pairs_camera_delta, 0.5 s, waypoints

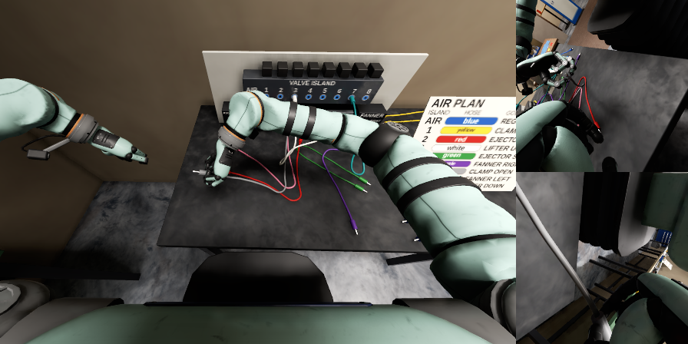R -141 6 451, -79 27 56, 8 94 -34, 3, tips 15 28 90, 15 49 92, 6 38 52. L -332 -29 473, -5 35 94, -98 -19 2, 11, tips 14 -23 90, 14 -56 91, 5 -36 62. Base. Head 0 52. Camera 544, 0 -54 -84

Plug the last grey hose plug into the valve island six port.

R: position x=+33 y=-45 z=-19 rotation rx=+9.7 ry=+6.8 rz=+16.9 grip=-3 thumb thumb_x=+1 thumb_y=+7 thumb_z=-3 index index_x=+1 index_y=-6 index_z=-3 middle middle_x=+0 middle_y=+0 middle_z=+1 | L: position x=+0 y=+0 z=+0 grip=-1 thumb thumb_x=+0 thumb_y=+0 thumb_z=+0 index index_x=+0 index_y=+0 index_z=+0 middle middle_x=+0 middle_y=+0 middle_z=+0 | base forward=+0 left=+0 turn_left=+0.0
